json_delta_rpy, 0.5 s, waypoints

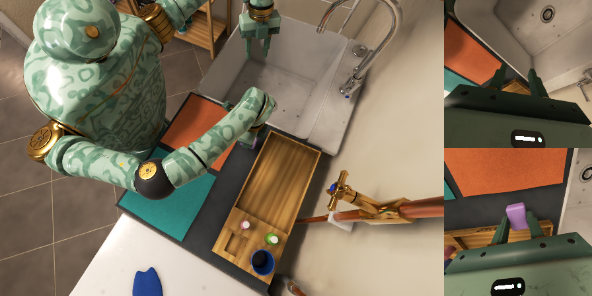R 542 59 70, 1 -1 -100, -7 100 -1, 36. L 454 299 189, 10 -15 -98, 82 57 0, 45. Base. Camera 603 -226 745, -18 30 -94, 90 44 -3

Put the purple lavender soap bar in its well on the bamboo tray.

{"right": {"position": {"x": 13.4, "y": -117.8, "z": 3.6}, "rotation": {"roll": -0.2, "pitch": 0.7, "yaw": 31.5}, "grip": 0.27}, "left": {"position": {"x": 0.3, "y": -0.7, "z": 0.0}, "rotation": {"roll": 0.1, "pitch": 0.0, "yaw": 0.0}}, "base": {"forward": 0.2, "left": -0.2, "turn_left": 0.0}}
